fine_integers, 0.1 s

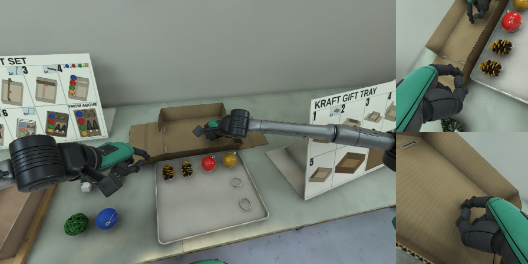R 521 -188 9, 2 1 -100, 100 0 2, 0, tips 32 78 94, 29 110 122, 5 41 64, -10 38 59, -22 38 54. L 399 92 84, 0 0 -100, -82 58 0, 0, tips 33 -78 95, 29 -110 122, 5 -40 64, -10 -38 59, -22 -38 55. Base. Head -14 38. Camera 142 -20 483, 67 -19 -72, -24 -97 3
52121,-18784,910,22131,22128,303,0,3223,7787,9401,2853,11014,12156,506,4057,6366,-994,3770,5874,-2188,3774,5437,39893,9150,8429,-14402,27885,-53,0,3255,-7824,9467,2886,-10952,12165,528,-3990,6427,-1018,-3774,5908,-2178,-3750,5472,0,0,0,-2429,6641

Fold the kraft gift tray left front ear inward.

51982,-18935,276,22251,22219,-83,0,3262,7836,9391,2779,10387,12370,503,4059,6356,-1020,3704,5940,-2164,3780,5426,39574,9253,6381,-14418,27937,6,0,3248,-7832,9467,2880,-10902,12171,526,-3917,6491,-1033,-3793,5903,-2155,-3747,5463,5,-3,-1,-2421,6636
